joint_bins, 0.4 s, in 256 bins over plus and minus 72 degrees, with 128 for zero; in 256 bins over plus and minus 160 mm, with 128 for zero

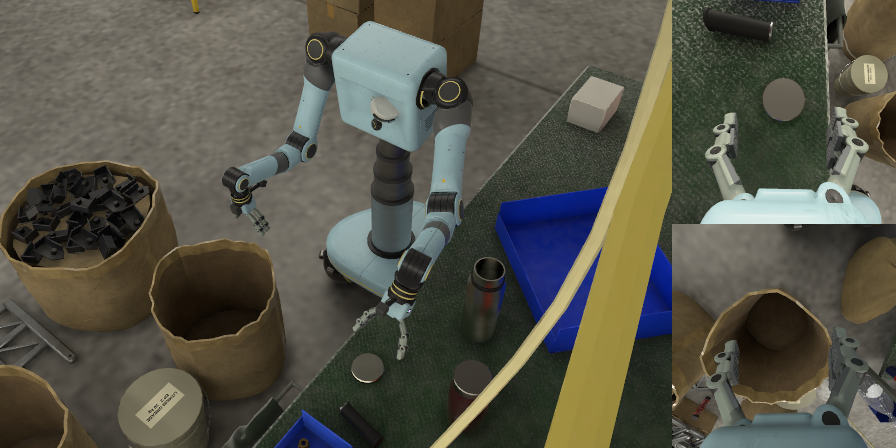R joints 30 0 87 0 -115 0, 499 -241 649, -10 0 -100, 0 100 0, 104. L joints 63 26 57 28 -83 165, 740 465 876, 56 -6 -83, -4 -100 5, 104. Torso joints 303. Camera 1435 962 2251, -51 -45 -74, -62 79 -5

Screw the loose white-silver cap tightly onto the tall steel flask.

128 128 128 128 128 128 255 128 126 125 124 131 132 255 128
